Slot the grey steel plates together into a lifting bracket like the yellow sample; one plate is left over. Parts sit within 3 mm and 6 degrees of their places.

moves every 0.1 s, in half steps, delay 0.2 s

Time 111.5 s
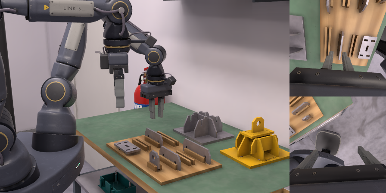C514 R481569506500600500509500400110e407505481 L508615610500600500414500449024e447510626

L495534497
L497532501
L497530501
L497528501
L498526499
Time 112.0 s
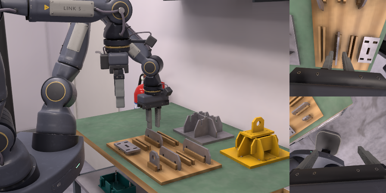C514 R481569506500600500509500400110e407505481 L506624609500600500414500449024e452511625

L500524500
L499522502
L497518501
L498514499
L498508499
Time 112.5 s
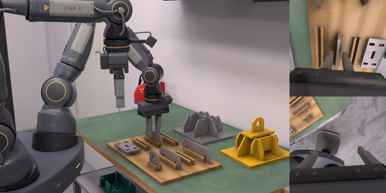C514 R481569506500600500509500400110e407505481 L506632609500600500414500449024e457514625

hold
hold
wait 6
L499498502500500500489
L499498502500500500476
hold
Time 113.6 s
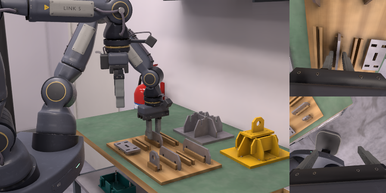C514 R481569506500600500509500400110e407505481 L506634609500600500414500449024e459514625

L498500499
hold
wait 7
L498490499
L498480499
L498470499
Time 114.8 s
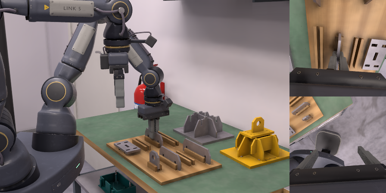C514 R481569506500600500509500400110e407505481 L506634610500600500414500450006e459514625

L497464501
L498458499
L500454500
L500452500
L498450499
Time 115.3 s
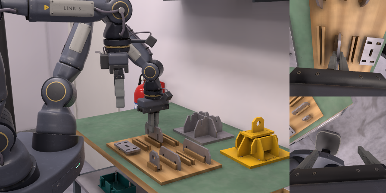C514 R481569506500600500509500400110e407505481 L506627610500600500414500449006e453512625

L498446499
L502444501
L514450508
L529458518
L541474525
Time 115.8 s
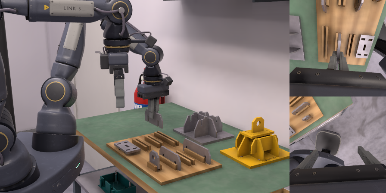C514 R481569506500600500509500400110e407505481 L506613610500600500414500449006e445509626

L549488531
L553496533
L555496532
L554496531
L555498532
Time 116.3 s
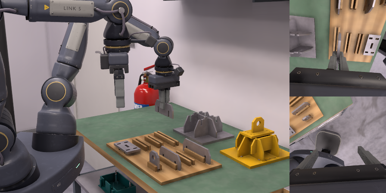C514 R481569506500600500509500400110e407505481 L518607617500600500414500449006e450511626

L555498532
L557498533
L553496533
L554496534
L554496531
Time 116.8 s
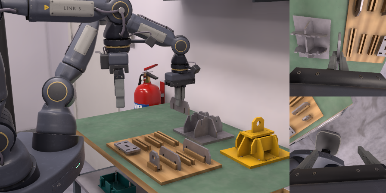C514 R481569506500600500509500400110e407505481 L533607626499600500414499449006e462516627

L552498530
L552498530
L550498529
L549496528
L545496526
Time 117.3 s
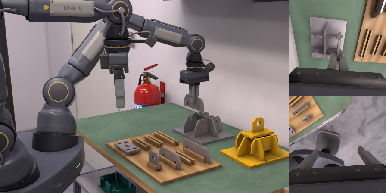C514 R481569506500600500509500400110e407505481 L548608635500600500414499450006e474525628

L542498524
L540500523
L535506520
L527514517
L517520511
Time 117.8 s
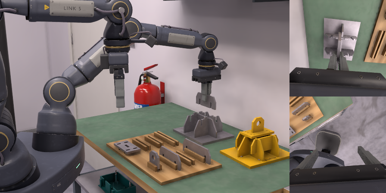C514 R481569506500600500509500400110e407505481 L561608643500600500414500450006e485537628

L508524503
L500522500
L496520500
L496510500
hold
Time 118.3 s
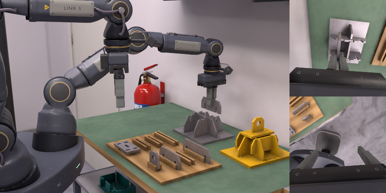C514 R481569506500600500509500400110e407505481 L566614645500600500414500450006e489544629

L497496498
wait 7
L497498498500502500500
L498500496
hold
L497498498
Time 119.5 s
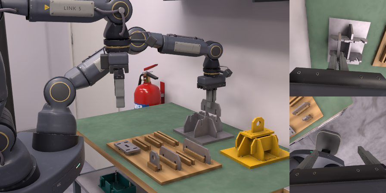C514 R481569506500600500509500400110e407505481 L565616645500600500413500450006e489544629

L497500498501500498500
L497500501
L497502501
L497506501
L497508498
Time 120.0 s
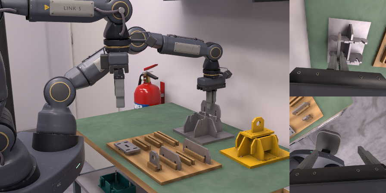C514 R481569506500600500509500400110e407505481 L565617645500600500413500450006e489544629

L497508498
L498506499
L498506499
L498506499
L497506498
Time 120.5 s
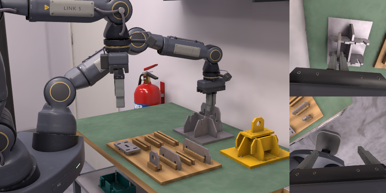C514 R481569506500600500509500400110e407505481 L565620645500600500413500450006e490545629

L497504498
L498502499
hold
hold
hold
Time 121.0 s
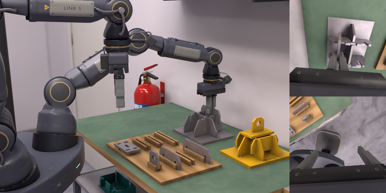C514 R481569506500600500509500400110e407505481 L565622645500600500413500450006e490546629

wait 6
L497496498
hold
L497498498
hold
L498498499
L498500499
L498504499
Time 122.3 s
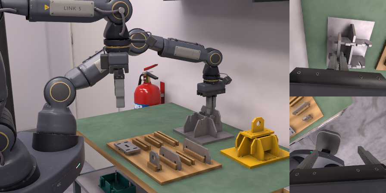C514 R481569506500600500509500400110e407505481 L565623645500600500413500450006e490546629

L497506498
L497508498
L497506498
L497506498
L497506498
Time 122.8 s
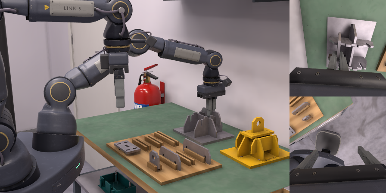C514 R481569506500600500509500400110e407505481 L565625645500600500413500450006e490547630

L498506499
L498506499
L497506498
L496506500
L498504499
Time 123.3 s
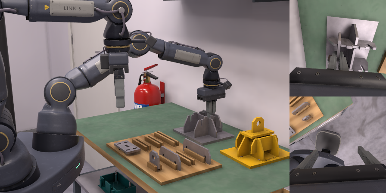C514 R481569506500600500509500400110e407505481 L566628645500600500413500450006e491548630

L498504499
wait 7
L497500498500500500515
hold
hold
hold
